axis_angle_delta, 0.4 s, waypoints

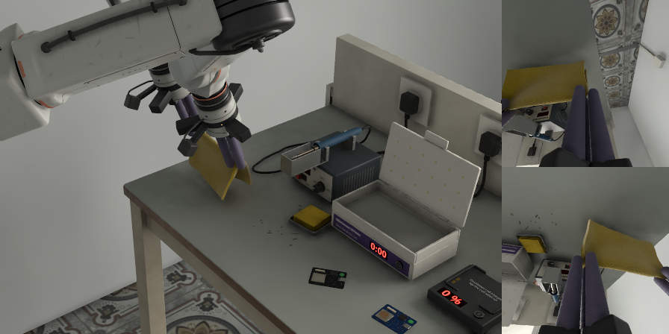R 581 -139 97, 34 2 -94, -80 54 -27, 8. L 589 12 98, 34 -5 -94, 6 100 -3, 8. Camera -214 -1190 919, 52 66 -54, 79 -62 1

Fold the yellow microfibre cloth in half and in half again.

right position: -0.9 0.0 -0.3; rotation: -0.16 -0.99 0.00 2.0; gripper: 0.4
left position: -0.9 0.0 -0.3; rotation: -0.02 -1.00 0.00 2.6; gripper: 0.0
